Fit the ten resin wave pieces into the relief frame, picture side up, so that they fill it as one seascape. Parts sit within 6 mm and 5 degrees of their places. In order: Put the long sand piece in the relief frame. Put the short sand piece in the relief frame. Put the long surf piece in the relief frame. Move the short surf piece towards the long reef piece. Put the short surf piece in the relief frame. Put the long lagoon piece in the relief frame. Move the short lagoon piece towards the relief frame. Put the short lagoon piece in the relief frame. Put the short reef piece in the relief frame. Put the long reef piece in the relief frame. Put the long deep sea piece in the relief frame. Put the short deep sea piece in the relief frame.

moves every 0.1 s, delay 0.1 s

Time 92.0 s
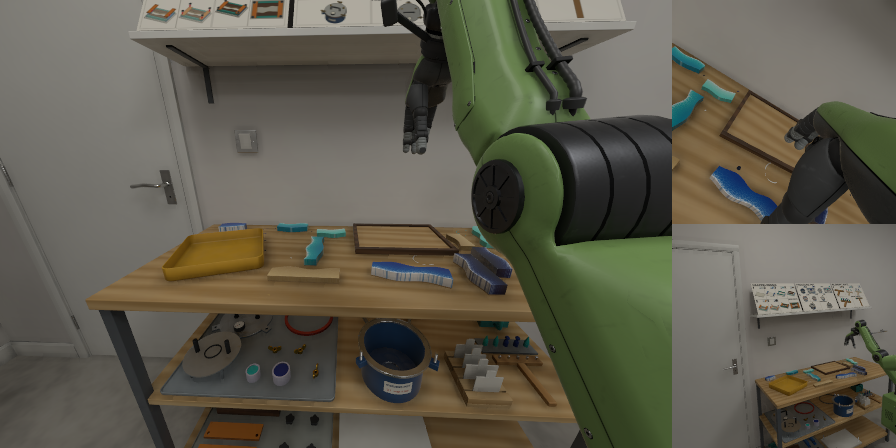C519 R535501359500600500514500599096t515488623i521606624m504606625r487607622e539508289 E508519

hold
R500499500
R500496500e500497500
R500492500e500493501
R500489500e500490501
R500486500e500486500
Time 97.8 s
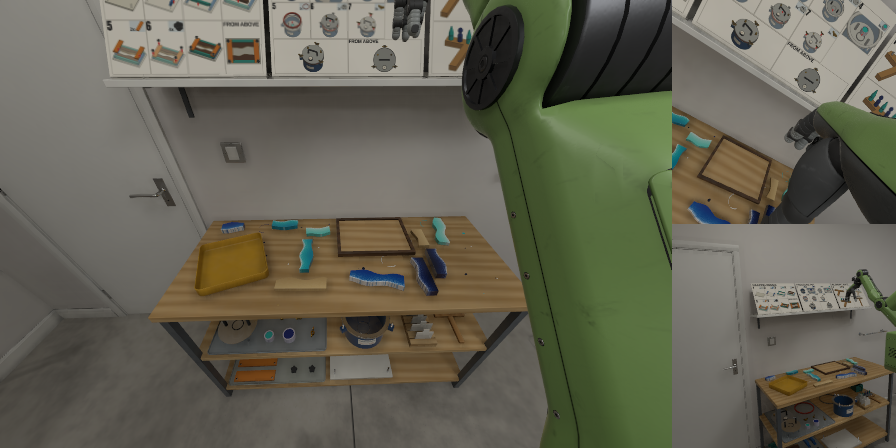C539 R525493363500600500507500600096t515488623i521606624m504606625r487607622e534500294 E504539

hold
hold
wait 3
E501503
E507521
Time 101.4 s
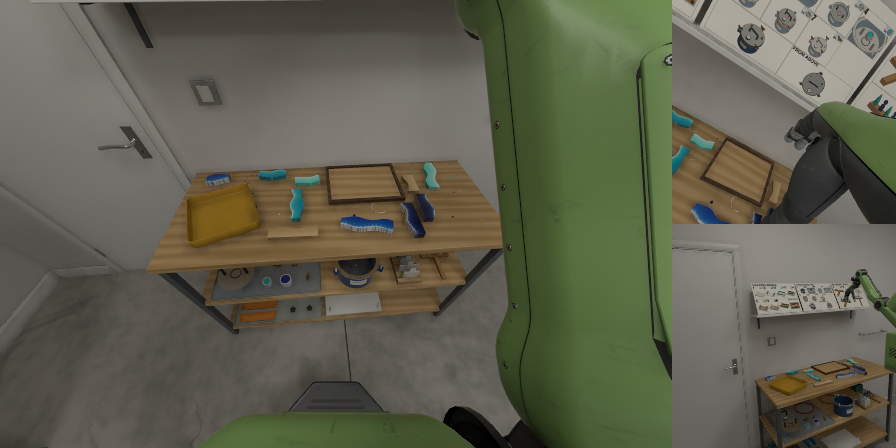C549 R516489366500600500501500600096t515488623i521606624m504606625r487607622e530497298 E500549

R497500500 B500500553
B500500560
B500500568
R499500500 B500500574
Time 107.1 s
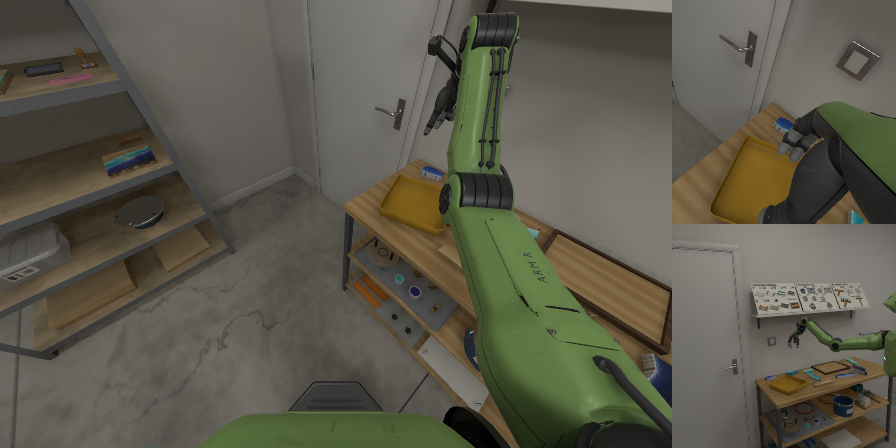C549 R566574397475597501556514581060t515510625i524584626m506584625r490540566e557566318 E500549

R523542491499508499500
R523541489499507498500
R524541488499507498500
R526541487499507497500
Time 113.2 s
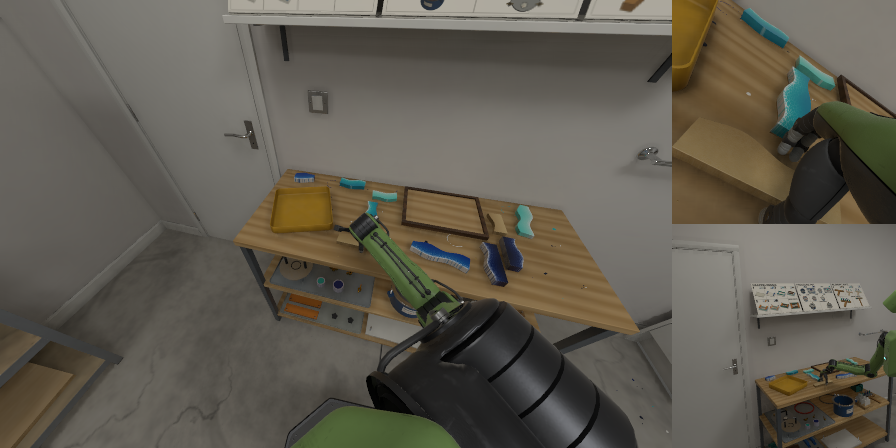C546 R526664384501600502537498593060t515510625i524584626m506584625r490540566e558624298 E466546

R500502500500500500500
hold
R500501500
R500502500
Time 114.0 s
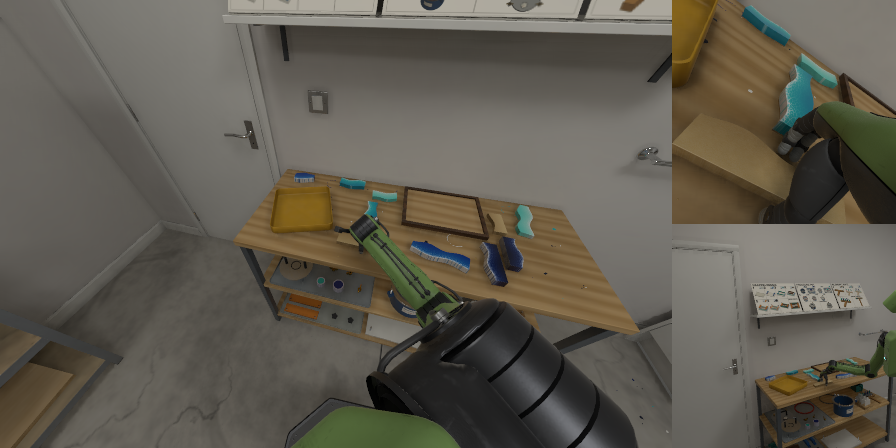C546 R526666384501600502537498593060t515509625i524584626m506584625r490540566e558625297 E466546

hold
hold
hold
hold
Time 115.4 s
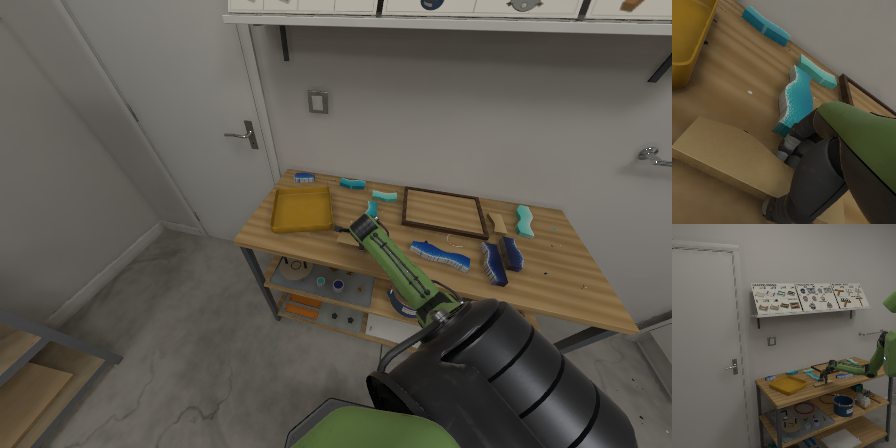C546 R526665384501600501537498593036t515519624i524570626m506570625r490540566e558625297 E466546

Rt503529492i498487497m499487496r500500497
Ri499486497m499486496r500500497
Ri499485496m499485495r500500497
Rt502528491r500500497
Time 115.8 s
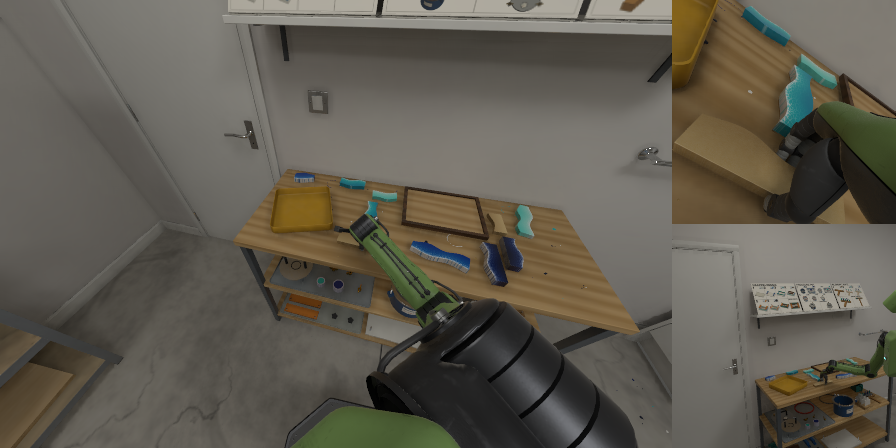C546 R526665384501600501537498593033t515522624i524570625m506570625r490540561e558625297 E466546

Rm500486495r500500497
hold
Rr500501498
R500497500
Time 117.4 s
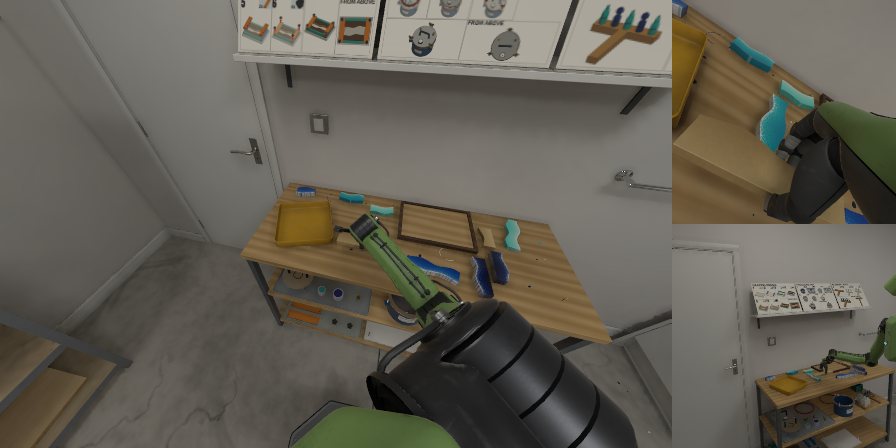C546 R526665384501600501537498593033t515522624i524570625m507570625r490542556e558625298 E466546

R499499500
hold
hold
B500500502
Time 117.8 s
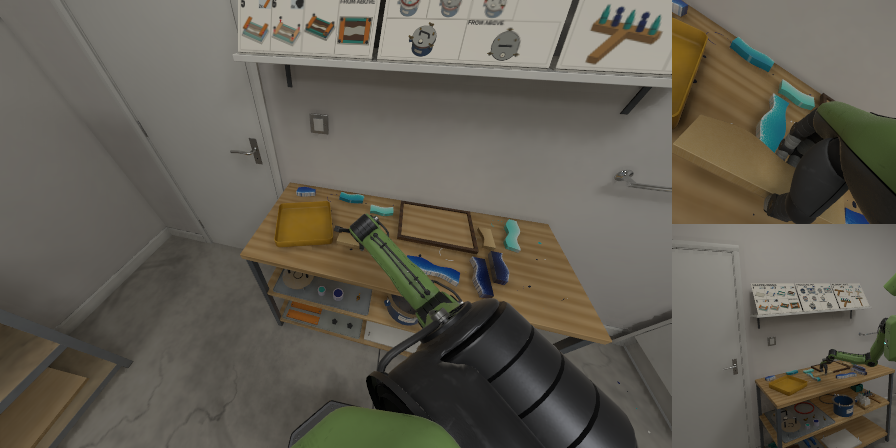C546 R526665384501600501537498593033t515522624i524570625m507570625r490542556e558625297 E466546

B500500507
B500500516
B500500527
B500500537
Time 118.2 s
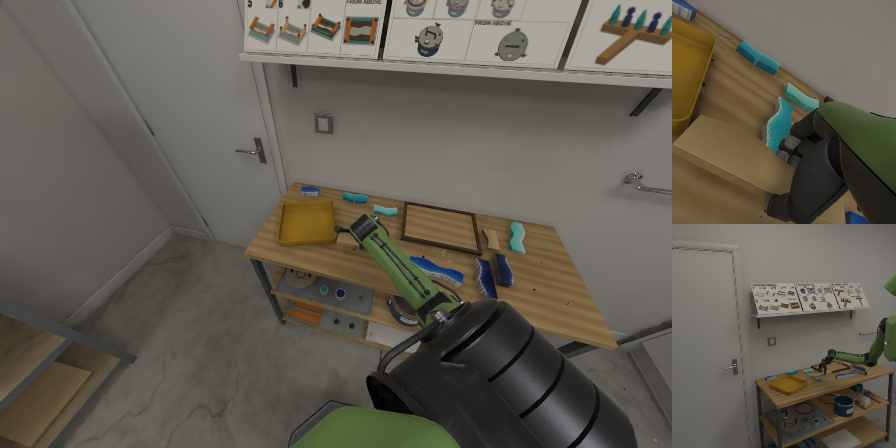C546 R526665384501600501537498593033t515522624i524570625m507570625r490542556e559625297 E466546

R498499500t503528491r499501499 B500500545
B500500553
B500500561
R499499499 B500500568
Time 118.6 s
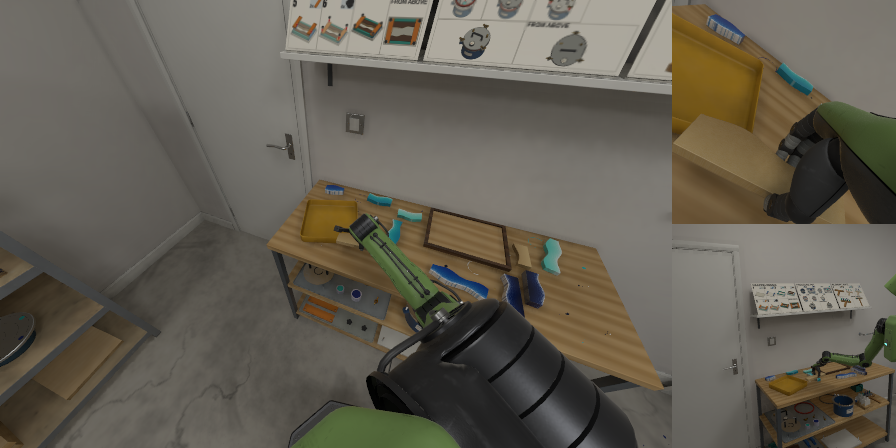C546 R526665384501600501537498593033t516522624i524570625m507570625r489543555e560625296 E466546

B500500573
B500500577
R499499500 B500500582
B500500585
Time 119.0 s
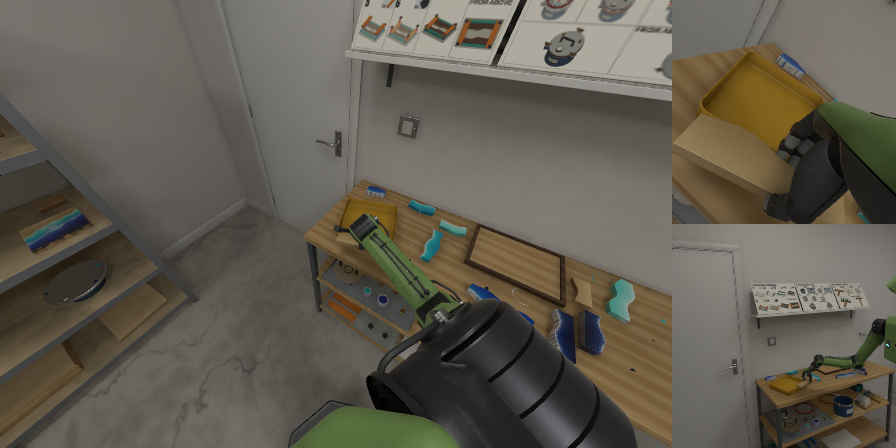C546 R526665384501600501537499593033t516522624i524570625m507570625r489543555e560625296 E466546

B500500587
B500500587
R499499499 B500500587
B500500586
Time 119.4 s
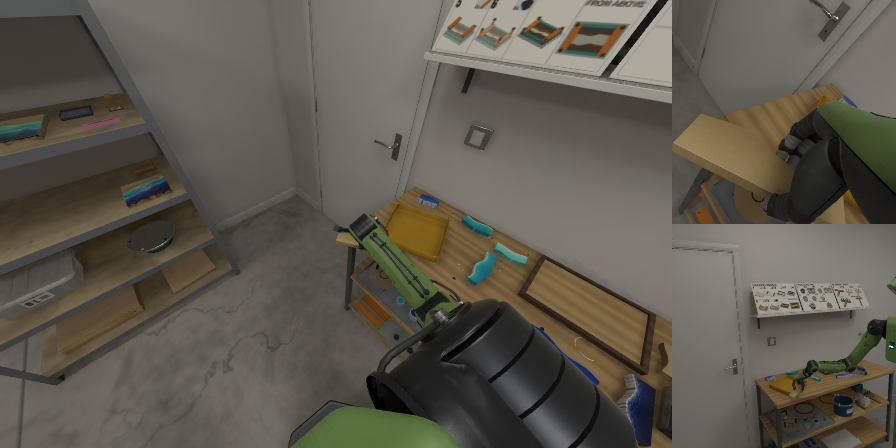C546 R526665384501600501537499593033t516522624i524570625m507570625r489543555e560625296 E466546

B500500584
B500500579
B500500575
B500500569
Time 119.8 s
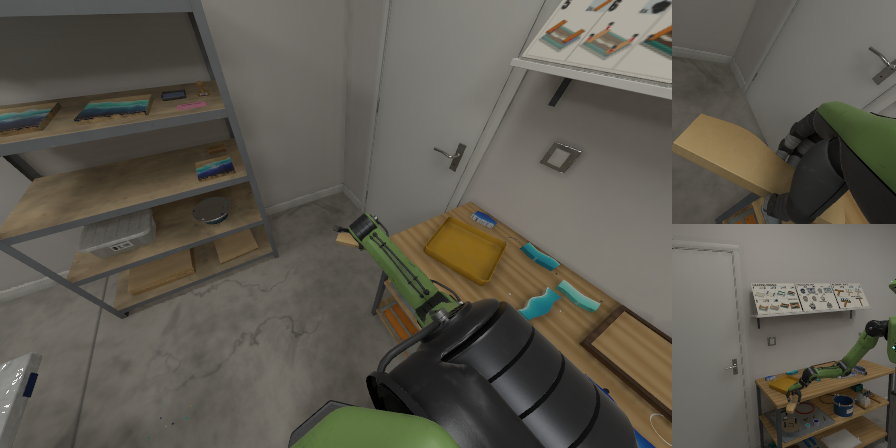C546 R526665384501600501537499593033t516522624i524570625m507570625r489543555e560625296 E466546

B500500563
B500500555
R500500499 B500500546
R501500499 B500500538
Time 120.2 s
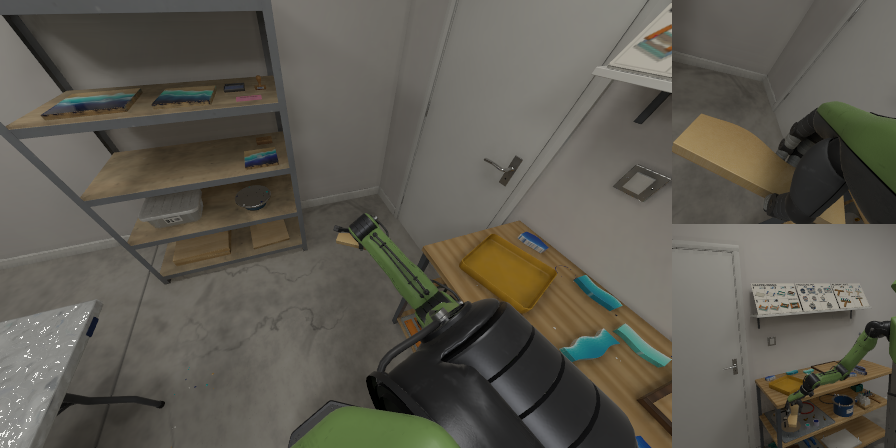C546 R526665384501600501537499593033t516522624i524570625m507570625r489543555e559625297 E466546

B500500529
B500500519
R500499500 B500500509
R501499500 B497500503
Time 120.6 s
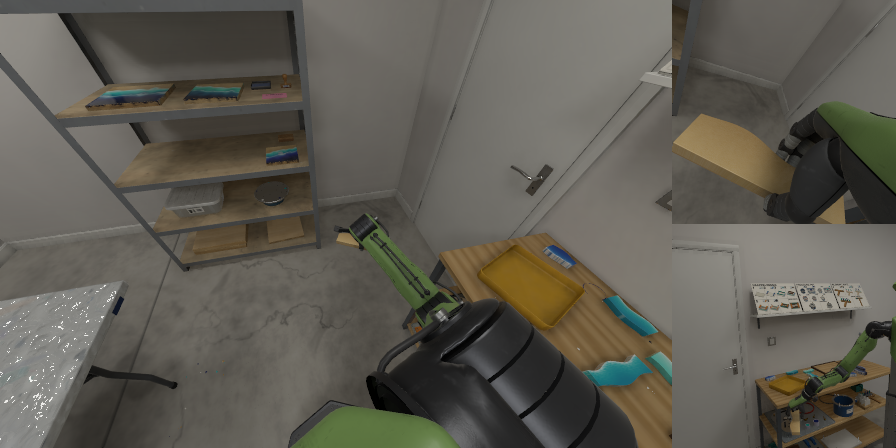C546 R526665384501600501537498593033t516522624i524570625m507570625r489543555e558625297 E466546

B491500500
B482500499
B474500499
B465500499
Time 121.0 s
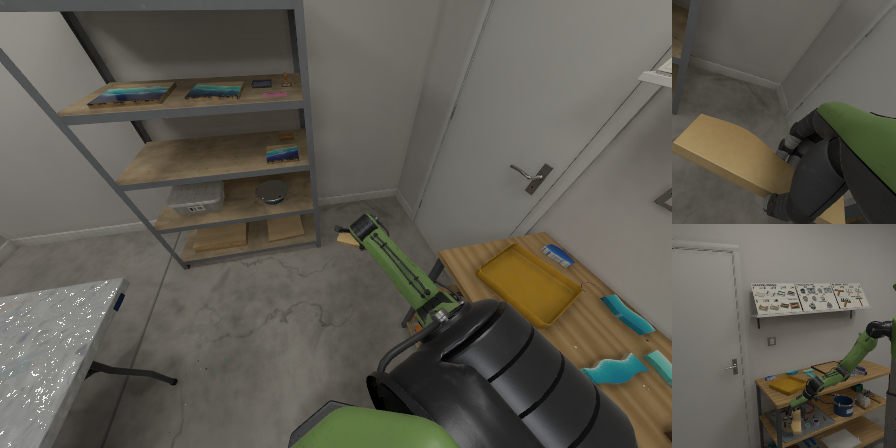C546 R527665383501600501537498593033t516522624i524570625m507570625r489543555e558624298 E466546

B458500500
B450500500
B443500500
B438500499
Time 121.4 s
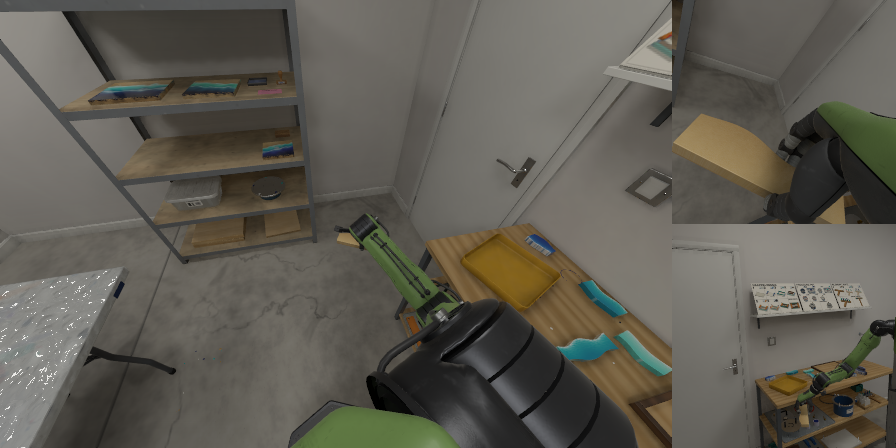C546 R527665384501600501537498593033t516522624i524570625m507570625r489543555e557624299 E466546

B433500499
B429500500
B426500500
B425500500
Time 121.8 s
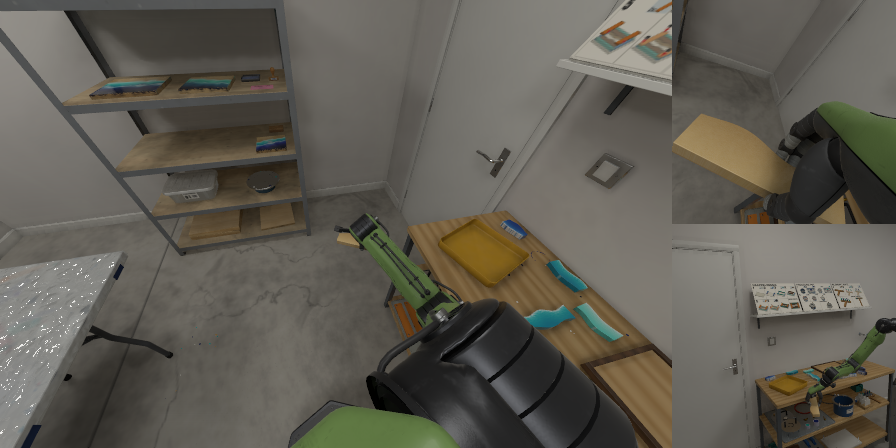C546 R526665384501600501537498593033t516522624i524570625m507570625r489543555e556624300 E466546

B424500499
B424500499
B426500499
B429500500
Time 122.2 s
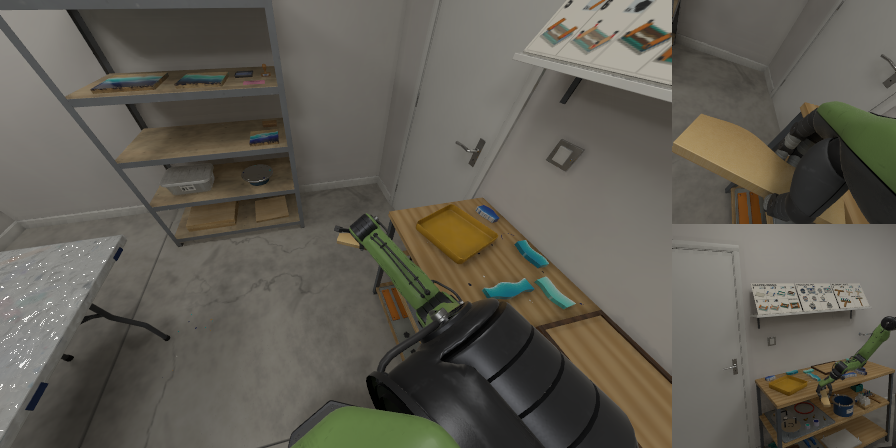C546 R526665384501600501537498593033t516522624i524570625m507570625r489543555e556625301 E466546

B432500500
B436500500
B442500500
B448500500
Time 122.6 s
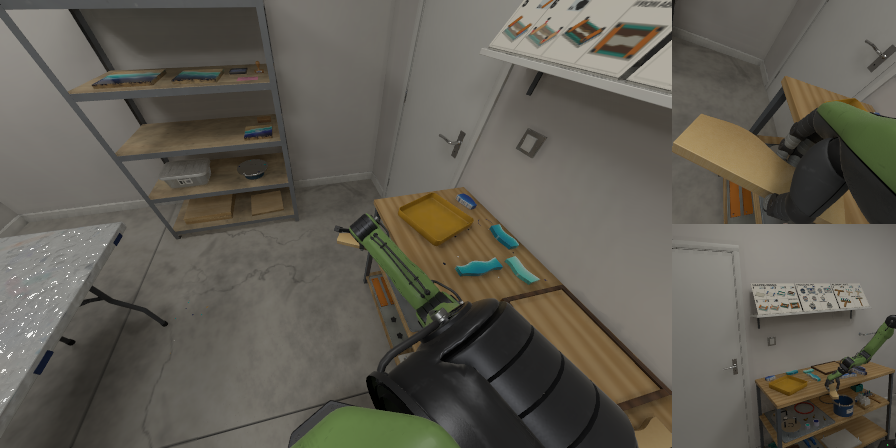C546 R526665384501600502537498593033t516522624i524570625m507570625r489543555e556625300 E466546

B454500500
B462500500
B471500500
B479500500
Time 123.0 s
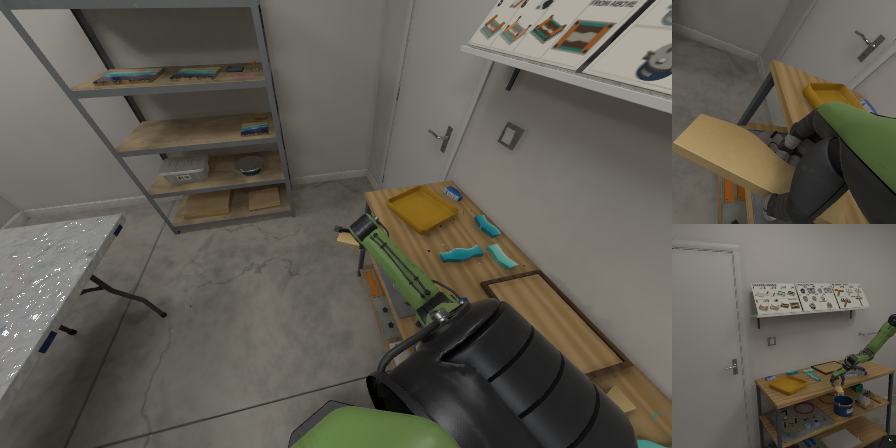C546 R526665384501600502537498593033t516522624i524570625m507570625r489543555e557625299 E466546

B488500500
B495500498
B500500491
B500500479
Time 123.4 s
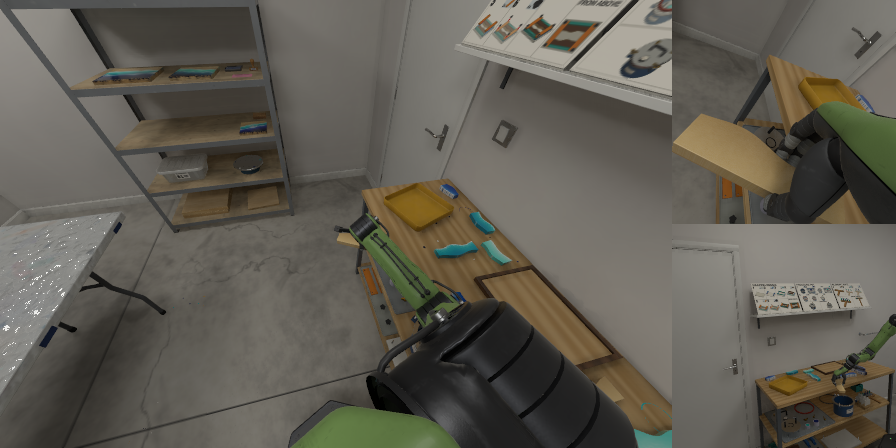C546 R526665384501600502537498593033t516522624i524570625m507570625r489543555e558625298 E466546

B500500466
R502499498 B500500454
R502499498 B500500443
B500500434
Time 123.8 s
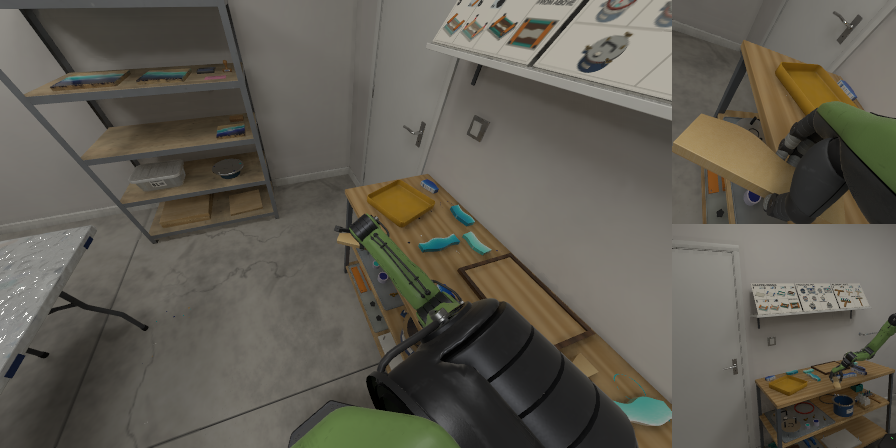C546 R527665384501600502537498593033t516522624i524570625m507570625r489543555e557624299 E466546

R500500500 B500500427
R500499500500501500500 B500500422
B500500419
R500499499 B500500417
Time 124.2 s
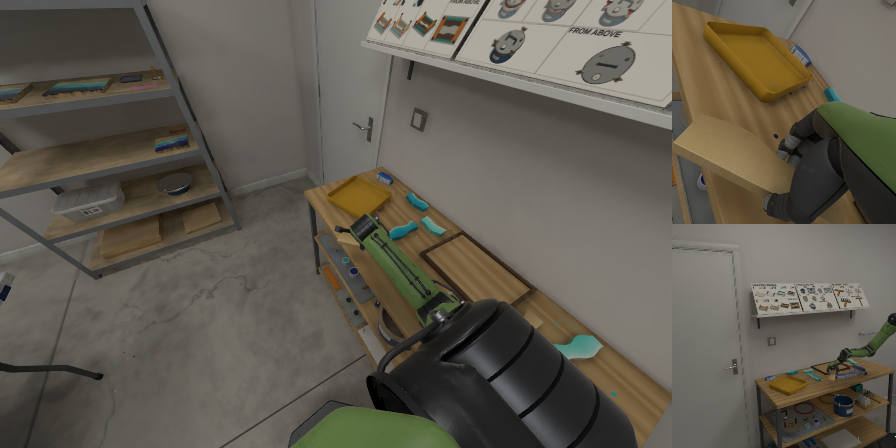C546 R527665384501600501538498592033t516522624i524570625m507570625r489543555e556624299 E466546

B500500418
B500500421
B500500425
B500500432
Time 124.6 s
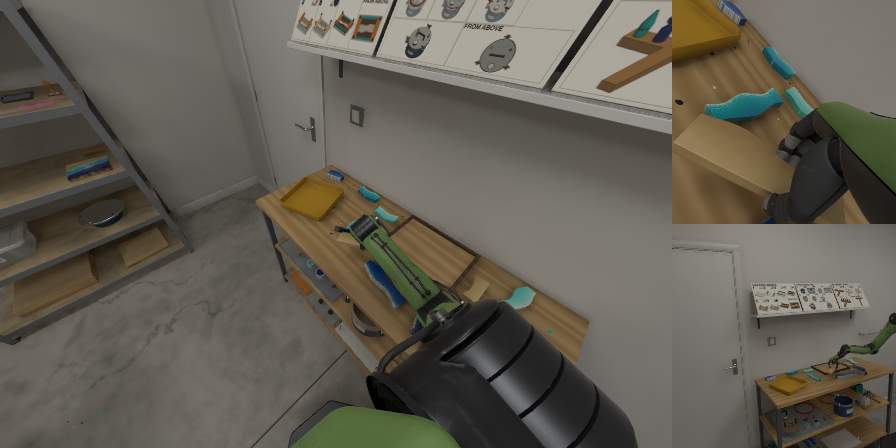C546 R527665384501600501538498592033t516522624i524570625m507570625r489543555e556624299 E466546

B500500441
R499499500 B500500452
B500500464
B500500475
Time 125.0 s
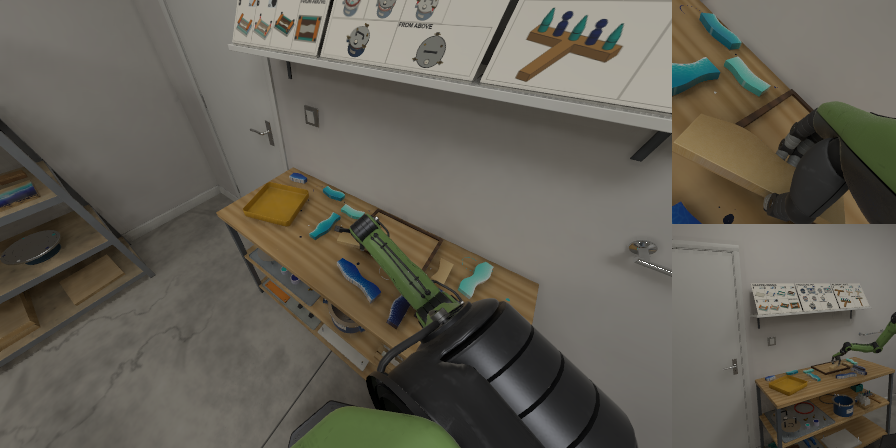C546 R527665384501600501538498592033t516522624i524570625m507570625r489543555e557624298 E466546

R499499500 B500500488
R498499500500499500500
hold
hold
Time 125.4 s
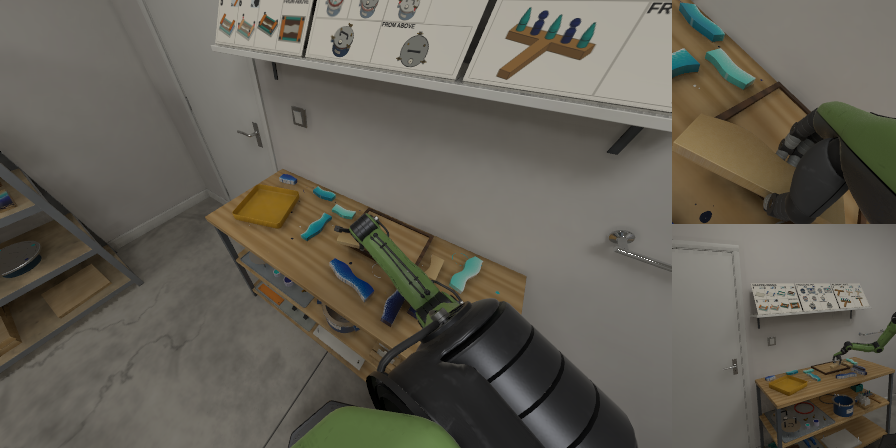C546 R526665384501600501537498593033t516522624i524570625m507570625r489543555e558625297 E466546

hold
hold
E499500
E486500
E460500
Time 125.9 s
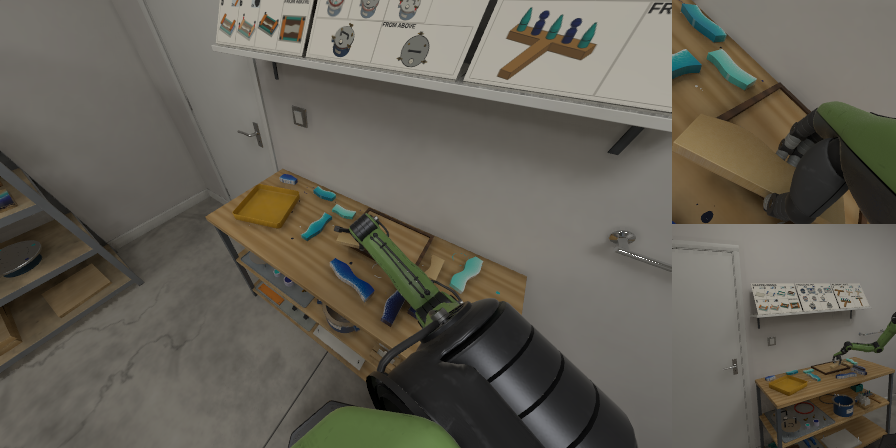C546 R526665384501600501537498593033t516522624i524570625m507570625r489543555e558625297 E466546

E431500
E415500
E421500
E447500
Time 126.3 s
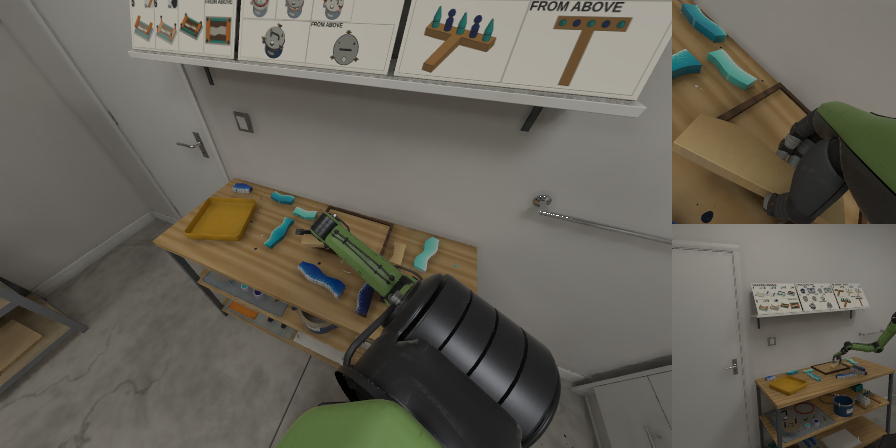C546 R485665385501600502512498599033t516522624i524570625m507570625r489543555e539625310 E451546

hold
hold
hold
hold
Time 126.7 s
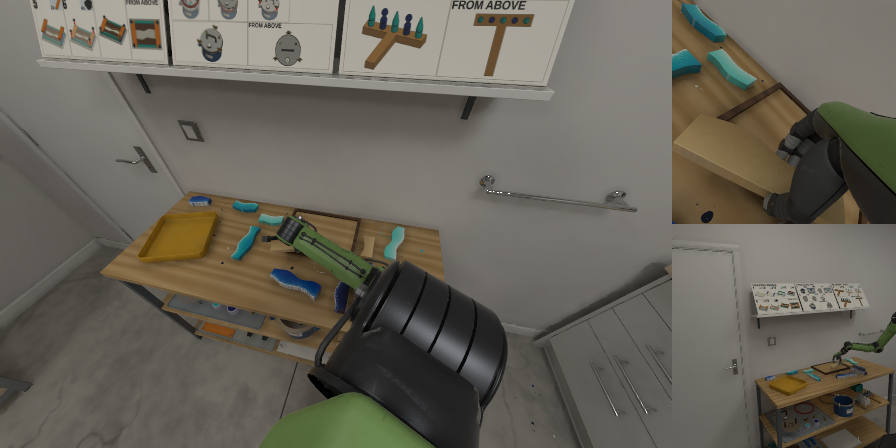C546 R464665382500600502498498600033t516522624i524570625m507570625r489543555e527625315 E443546

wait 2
R500499504499502500500
R500499510499505500500
R500500516498509501500
R501501520497511501500
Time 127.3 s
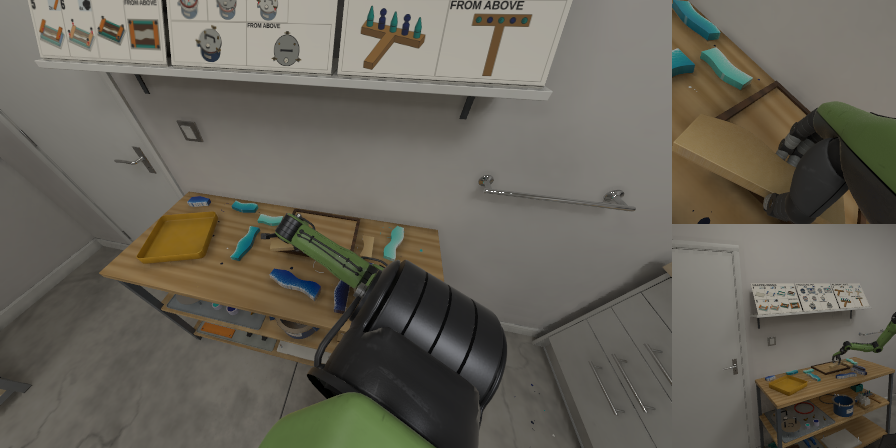C546 R464665385500600500503500600033t516522624i524570625m507570625r489543555e525624316 E443546

R502502521496512500500
R503502520496512500500
R503501517497511501500
R503500514497510501500
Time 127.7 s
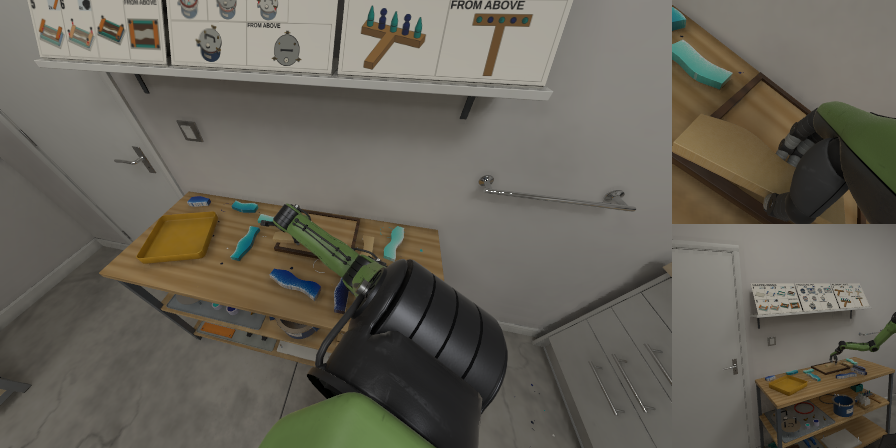C546 R465667393499600495520505598032t516522624i524570625m507570625r489543555e518621321 E443546

R503500510498508501500
R502500507498505500500
hold
R500499501500501500500t502527492i499486496m498485494
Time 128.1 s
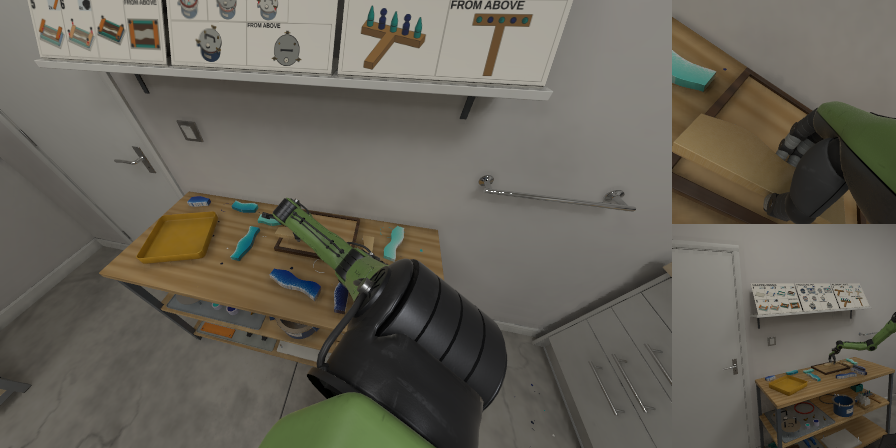C546 R466667397498600491529509595032t516522624i524570625m507570625r489543555e513618324 E443546

hold
hold
Rm499486495
R500504500e501505500
R500512500e501514500
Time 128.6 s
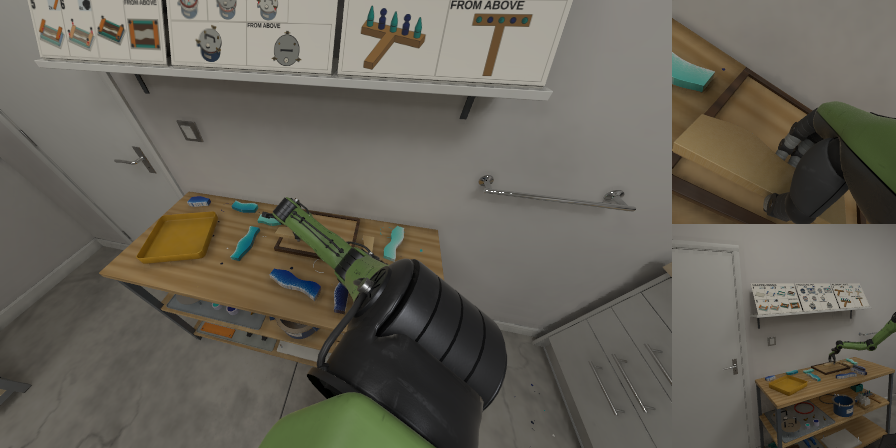C546 R466667397498600492529509595033t516522624i524570625m506569625r489543555e513618324 E443546

R500521500e500521500
R499524500e500524500
R499523500e500524500
R499518499e500520500
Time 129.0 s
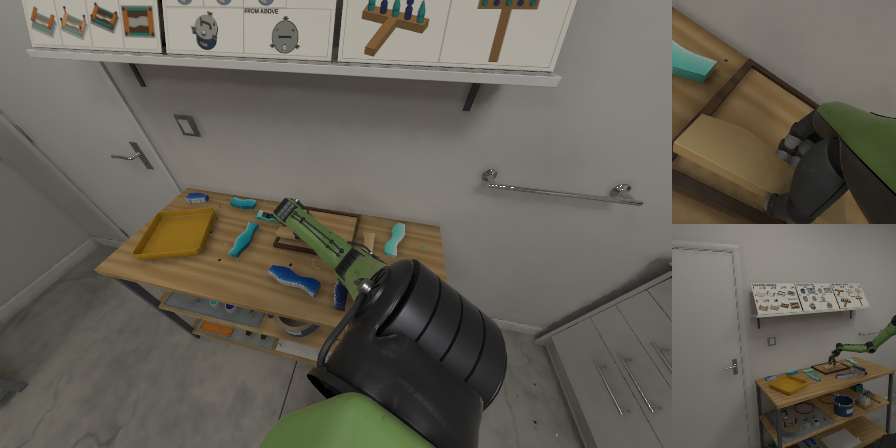C546 R466667397498600492529509595033t516522624i524570625m505569625r489543555e513618324 E443546

R500509499
hold
hold
hold
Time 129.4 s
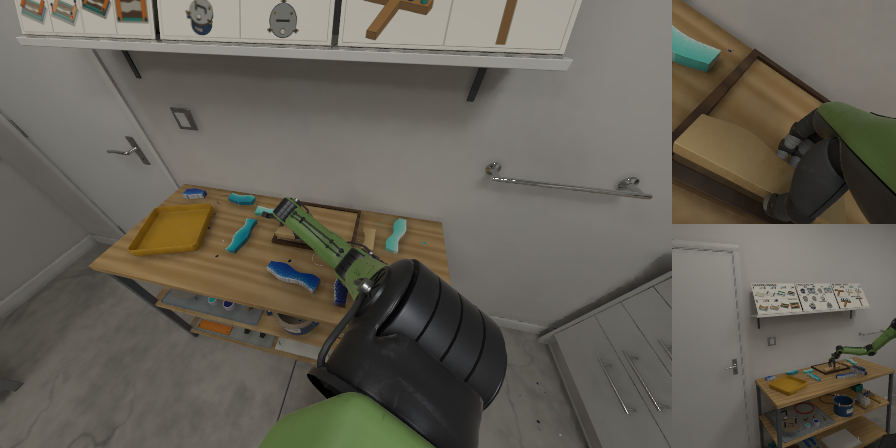C546 R466667397498600492529509595033t516522624i524570625m505569625r489543555e513618324 E443546

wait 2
R499500500
R499501500
R500502500
R500503499
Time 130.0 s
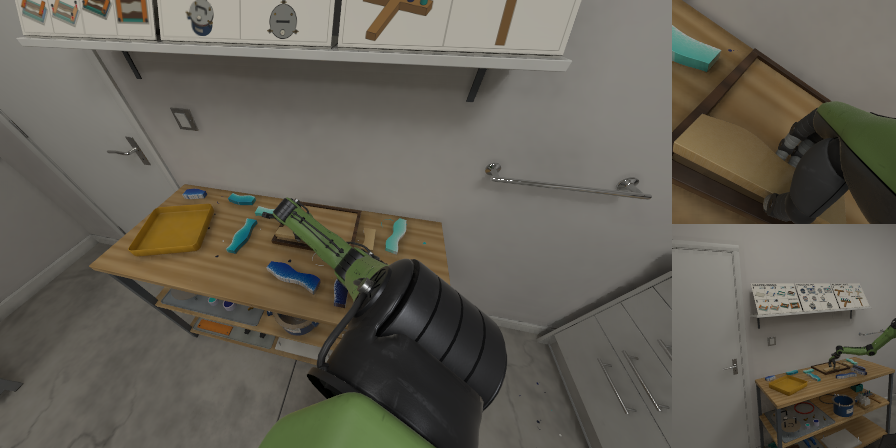C546 R466667397498600492529509595033t516522624i524570625m505569625r489543555e513618324 E443546

R500502499
R499502499
R499501500500499500500
R499502500
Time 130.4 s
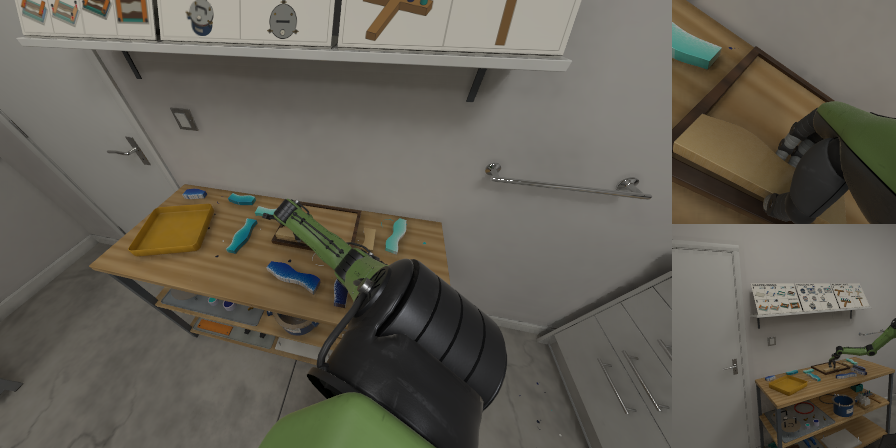C546 R466669397497600491529509595033t516522624i524570625m505569625r489543555e513618324 E443546

R499502500
R500502499
R500502499
R500502500
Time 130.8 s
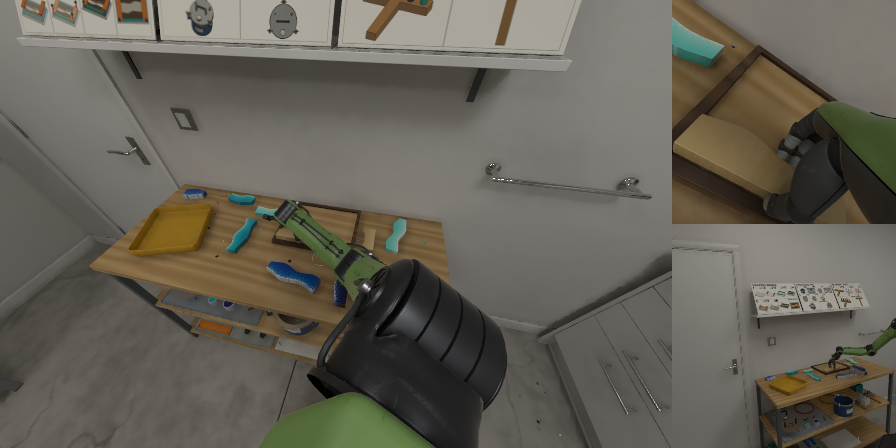C546 R466670397497600491528509595033t516522624i524570625m505569625r489543555e513618323 E443546

R500503500t501527492m500487495
R500502501
R500502500500500501500
R500499499500500500500
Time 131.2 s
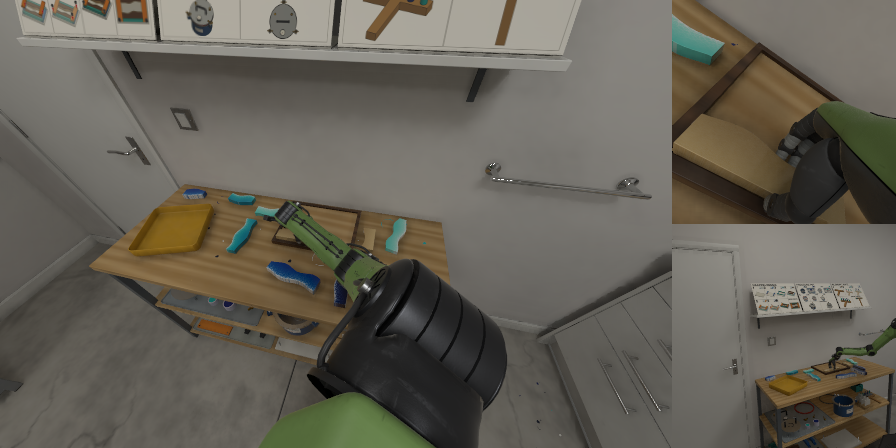C546 R466671397497600491528509595033t515522624i524570625m506569625r489543555e513618323 E443546

hold
hold
hold
R500499500
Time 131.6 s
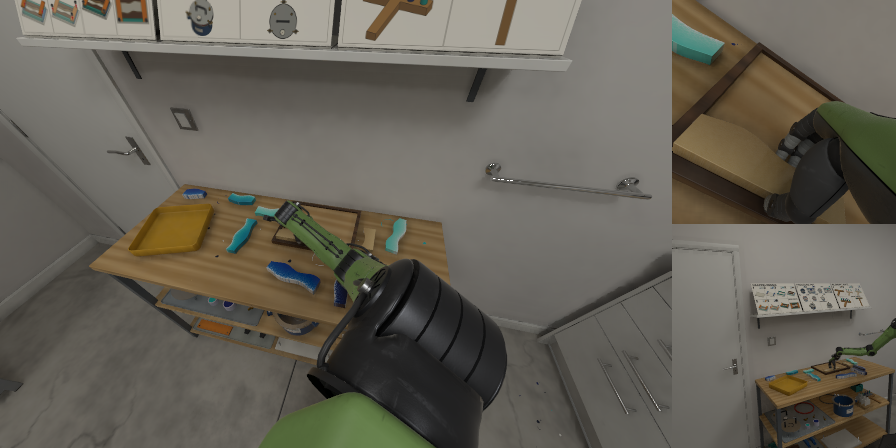C546 R466671397497600491529509595033t515522624i524570625m506569625r489543555e513619323 E443546

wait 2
R500499501
hold
R501500501
hold
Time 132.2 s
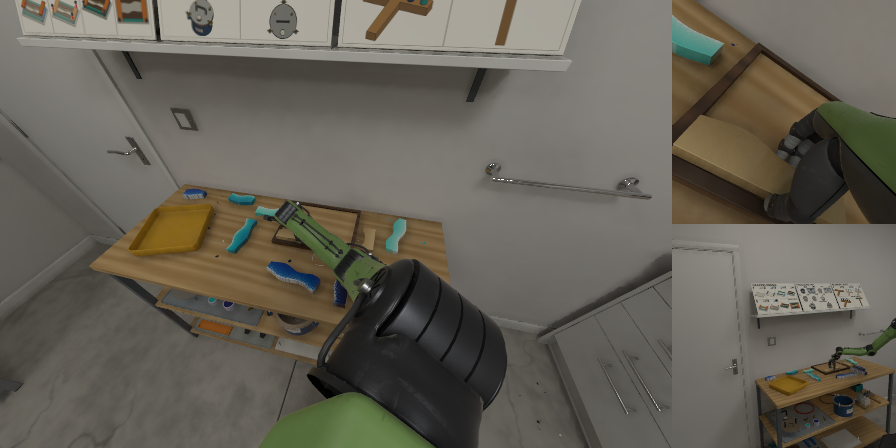C546 R466671397497600491528509595033t515522624i524569625m506570625r489543555e513618324 E443546

R500501500
hold
R500499500
hold
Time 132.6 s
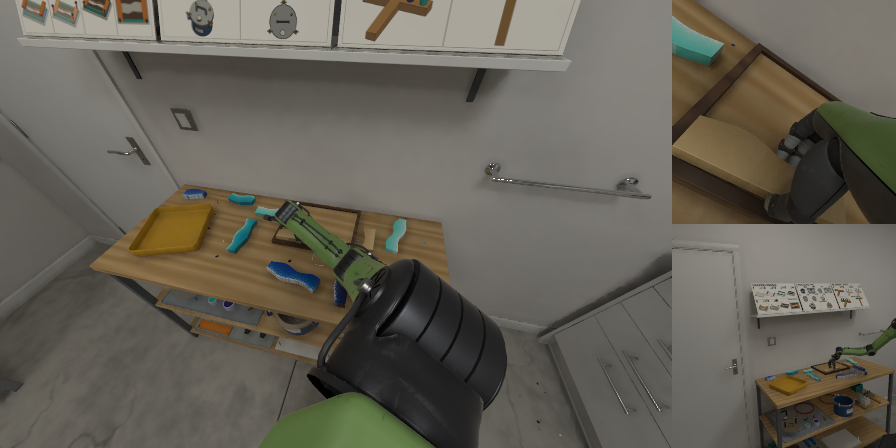C546 R466671398497600491528509595033t514522624i524569625m506570625r489543555e512618324 E443546

hold
hold
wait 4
R500498499
R500498499500501501500t503528492i498486496
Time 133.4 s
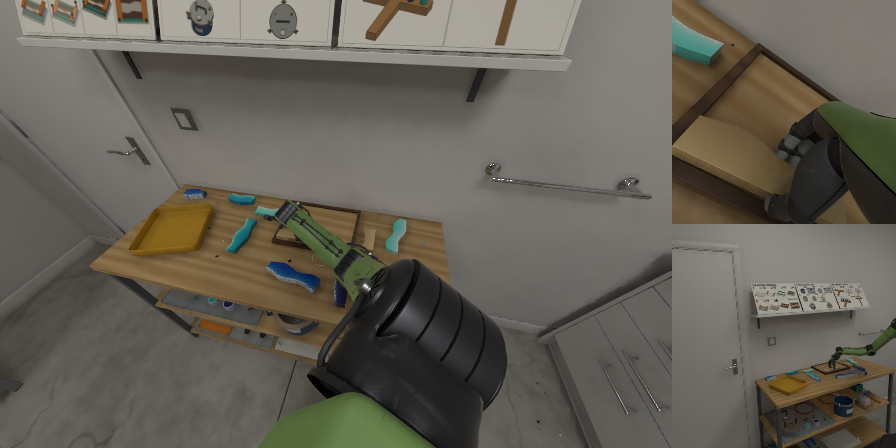C546 R466671398497600491528509595033t515522624i524569625m506570625r489543555e513618324 E443546

R500498500500502501500
hold
R499499501499502500500
hold
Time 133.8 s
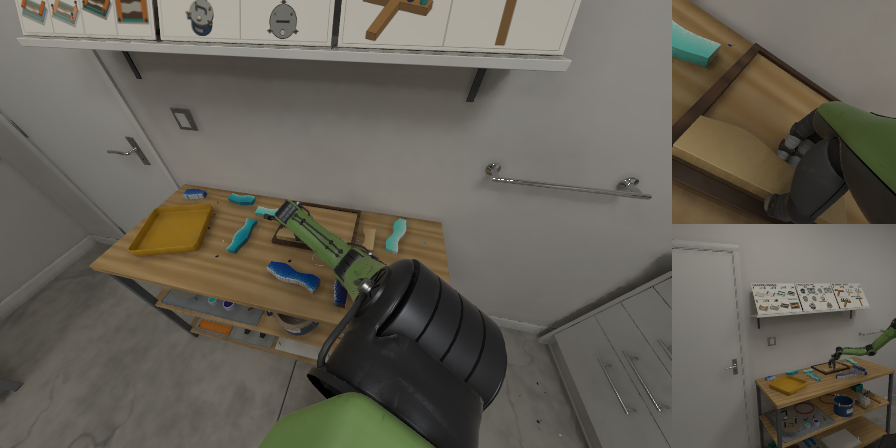C546 R466670398497600491530509595033t515522624i524569625m506569625r489543555e513618324 E443546

R500501500
hold
R500501499
hold
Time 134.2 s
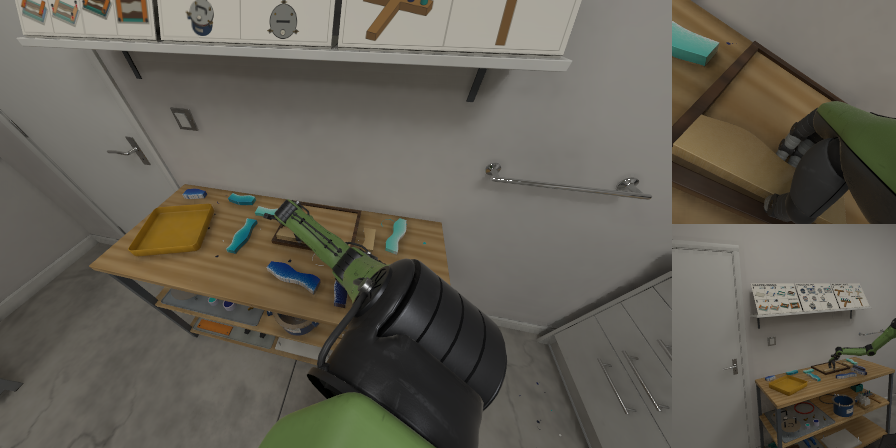C546 R466671398497599490531510594033t515522624i524569625m506569625r489543555e512618324 E443546

R499501499
R499502499
R500503499
R500499500
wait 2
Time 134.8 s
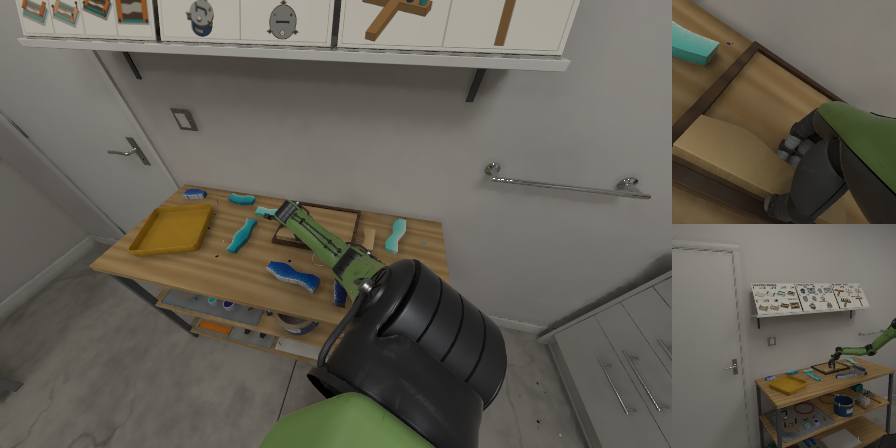C546 R466671398496599490531510594033t515522624i524569625m506569625r489543555e511618324 E443546

hold
hold
hold
R499500499t502515497i499493498m500493498
Rt501500500i500499500m500499500
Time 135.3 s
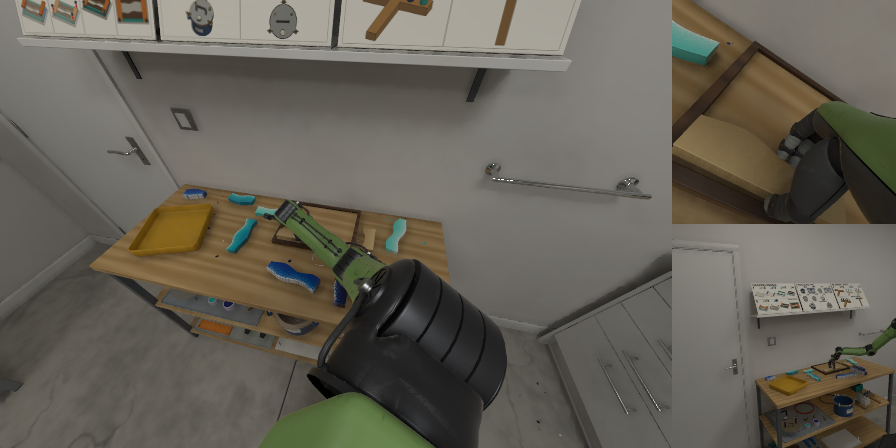C546 R466671398496599490531510594033t515521624i524569625m506569625r489543555e512618324 E443546

Rt500499500i500502500m500502500
Rt499498500i500503500m500503500
Rt499497500i500504500m500504500
Rt500497500i500504500m500504500r500499502
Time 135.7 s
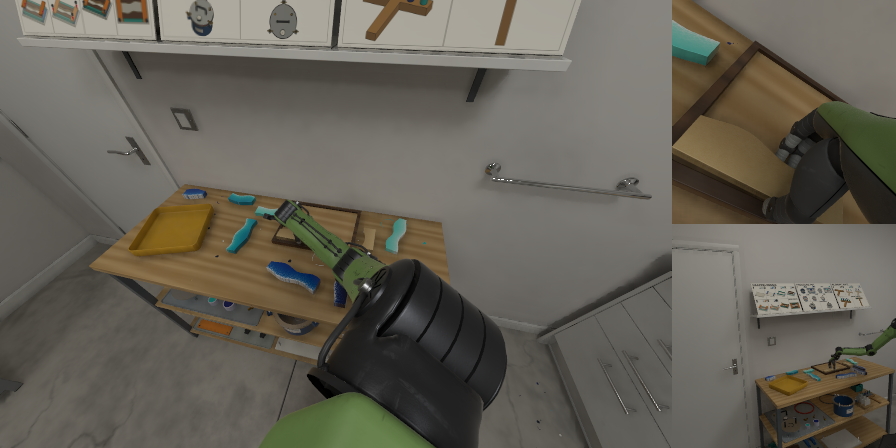C546 R466671398496599490531510594039t515518624i524572625m506572625r489543555e512618324 E443546

Rt500498500r500499505
Rt501500500m500502500
Rt500501500i500501500r501499505
Rr501499505
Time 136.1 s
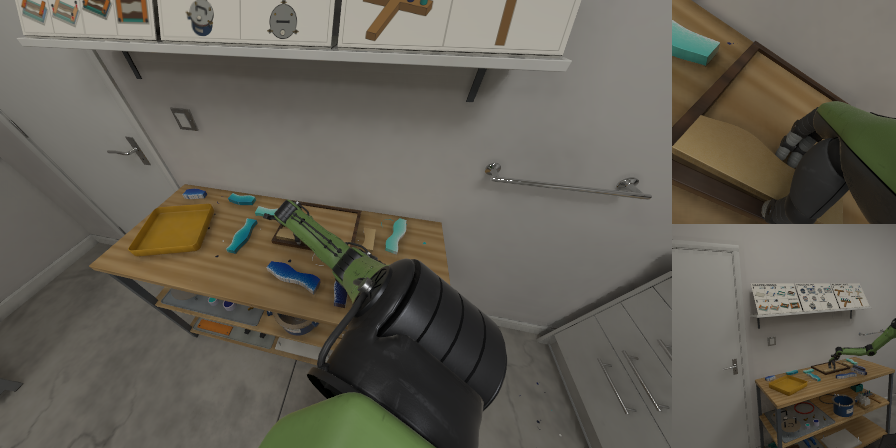C546 R466671398496599490531510594044t515516624i524576625m506576625r489542560e512618324 E443546

Rr500499504
Rr500499503
hold
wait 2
R500499498
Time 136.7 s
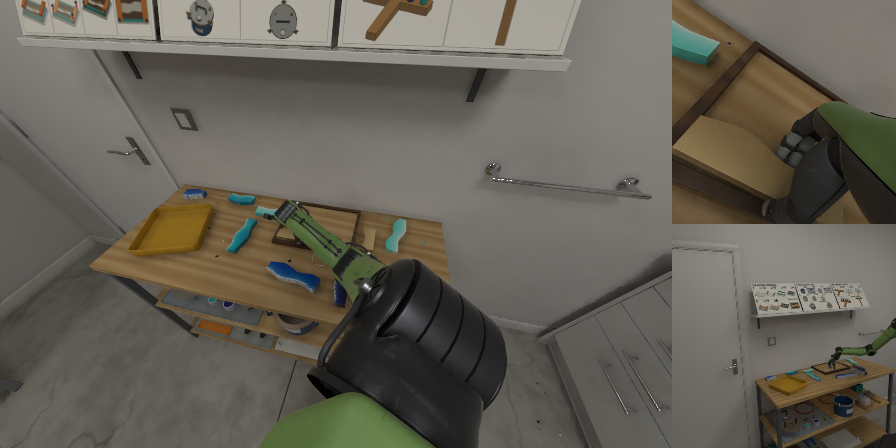C546 R466671398496599490531510594044t515517624i524576625m506576625r490540566e512618324 E443546

hold
R499500498500500500500
R499501498
R499501497
